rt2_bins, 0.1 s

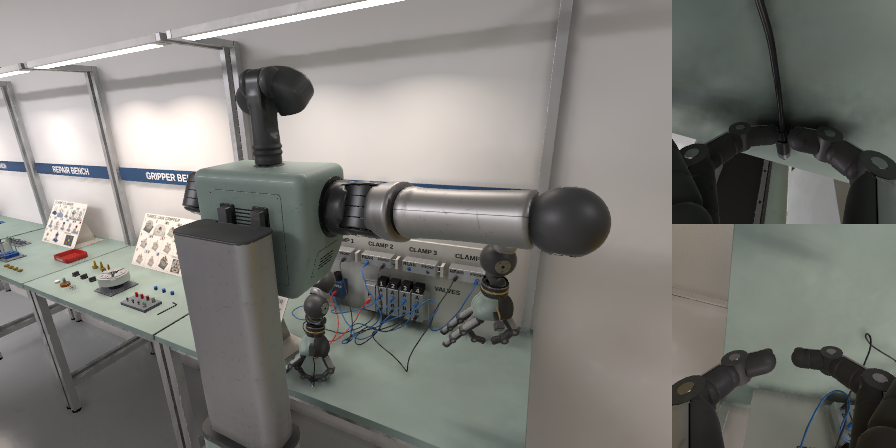R 253 -468 220, 7 3 -100, -35 94 0, 12, tips 0 -16 129, 23 102 129, 0 14 131, -23 103 129. L 161 2 0, -26 -4 -96, 34 -94 -5, 6, tips 0 12 127, 23 -103 129, 0 -11 130, -23 -103 129. Base. Camera -587 -534 793, 83 47 -31, 48 -87 -5

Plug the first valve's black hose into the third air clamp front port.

0 128 128 128 128 128 128 232 128 128 128 128 128 128 128 128 128 128 128 128 128 128 128 128 128 128 255 128 125 126 128 130 130 128 132 125 128 130 130 128 128 128
